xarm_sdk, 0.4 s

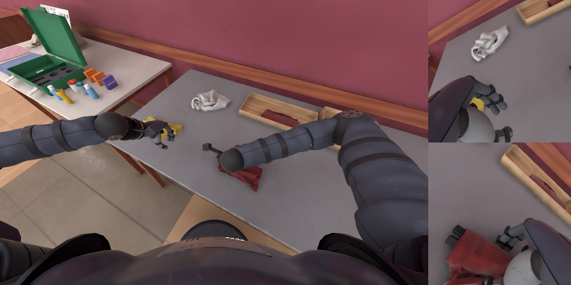R 424 -92 16, 0 0 -100, 88 -48 0, 37, tips 15 17 125, 24 70 126, 6 68 126, -10 40 66, -21 39 59. L 457 186 117, -6 -17 -98, -95 31 0, 25, tips 15 -27 124, 23 -67 125, 6 -67 125, -10 -40 66, -21 -39 60. Base. Head 0 54. Camera 123 0 584, 58 0 -81, 0 -100 0
right.set_servo_cartesian([423.5, -91.5, 15.7, -179.8, -0.1, 61.4])
right.set_gripper_position(328)
right.move_thumb(15.0, 16.9, 124.6)
right.move_index(23.7, 69.6, 125.6)
right.move_middle(6.2, 68.2, 125.9)
right.move_ring(-9.7, 40.5, 66.3)
right.move_little(-20.9, 39.4, 59.3)
left.set_servo_cartesian([456.8, 186.0, 117.5, 179.8, -10.1, -108.2])
left.set_gripper_position(226)
left.move_thumb(14.9, -26.6, 124.2)
left.move_index(23.2, -67.0, 125.5)
left.move_middle(6.0, -67.2, 125.4)
left.move_ring(-9.7, -40.5, 66.0)
left.move_little(-21.4, -38.7, 59.7)
base.move(0.0, 0.0, 0.0)
head.move(0.0, 54.4)

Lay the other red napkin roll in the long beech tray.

right.set_servo_cartesian([423.4, -91.5, 15.3, -179.8, -0.1, 61.4])
right.set_gripper_position(180)
right.move_thumb(14.9, 24.8, 124.7)
right.move_index(23.8, 60.3, 125.8)
right.move_middle(6.3, 58.0, 125.1)
right.move_ring(-9.8, 40.6, 66.4)
right.move_little(-20.7, 39.4, 59.3)
left.set_servo_cartesian([456.6, 185.9, 117.6, 179.8, -10.1, -108.2])
left.set_gripper_position(229)
left.move_thumb(14.9, -26.8, 124.4)
left.move_index(23.2, -67.1, 125.5)
left.move_middle(6.8, -67.3, 125.6)
left.move_ring(-9.7, -40.5, 65.7)
left.move_little(-20.8, -38.6, 59.4)
